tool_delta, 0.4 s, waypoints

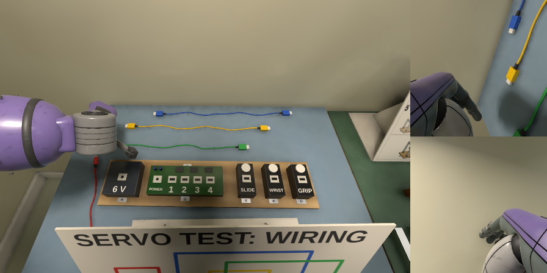R 416 -70 366, -52 48 71, 15 -76 63, 96, tips 15 -12 123, 21 106 124, 4 106 125, -13 107 122. L -305 443 289, -65 76 3, -6 -1 -100, 18, tips 15 -23 124, 15 -70 126, 6 -43 75, -10 -40 66. Base. Head 0 59. Camera 1339, 0 86 52, 100 0 0

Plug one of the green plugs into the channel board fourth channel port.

R500500500t500500500i500500500m500500500r500500500 L507504527497494496501t500501500i500499500m500500500r500500499 B500500500
